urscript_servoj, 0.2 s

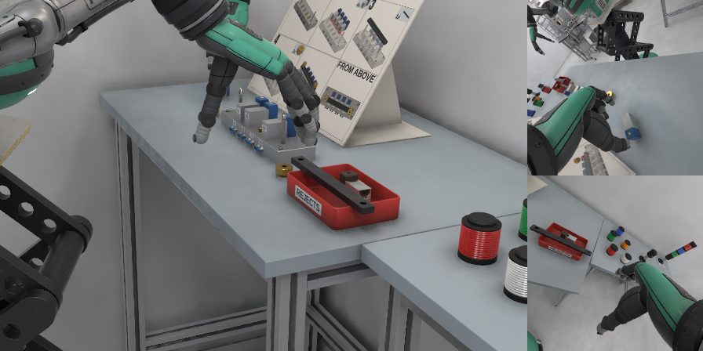R joints 86 73 -66 142 -115 80 -121, 410 -170 187, 0 0 -100, 99 17 0, 96, tips 15 -12 123, 21 106 124, 4 106 125, -13 107 122, -28 104 102. L joints 113 79 -125 47 130 -106 -142, 338 615 72, 0 0 -100, 29 96 0, 51, tips 15 -2 124, 15 -91 125, 6 -44 74, -10 -40 66, -22 -39 59. Torso joints 218. Camera 410 -1021 466, 1 93 -36, 100 -1 2
servoj([1.4985, 1.2788, -1.1499, 2.4808, -2.0016, 1.4004, -2.1142]) # right
rq_move(0) # right
set_thumb([0.015, -0.012, 0.123]) # right
set_index([0.021, 0.106, 0.124]) # right
set_middle([0.004, 0.106, 0.125]) # right
set_ring([-0.013, 0.107, 0.122]) # right
set_little([-0.028, 0.104, 0.102]) # right
servoj([1.9666, 1.3785, -2.1818, 0.8168, 2.2620, -1.8472, -2.4725]) # left
rq_move(121) # left
set_thumb([0.015, -0.002, 0.124]) # left
set_index([0.015, -0.091, 0.125]) # left
set_middle([0.006, -0.044, 0.074]) # left
set_ring([-0.010, -0.040, 0.066]) # left
set_little([-0.022, -0.039, 0.059]) # left
set_torso([0.218])

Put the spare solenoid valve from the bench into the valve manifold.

servoj([1.4980, 1.2787, -1.1503, 2.4799, -2.0017, 1.3999, -2.1148]) # right
servoj([1.8926, 1.3286, -2.1894, 0.7347, 2.2973, -1.8489, -2.5626]) # left
set_index([0.015, -0.092, 0.125]) # left
set_little([-0.021, -0.039, 0.059]) # left
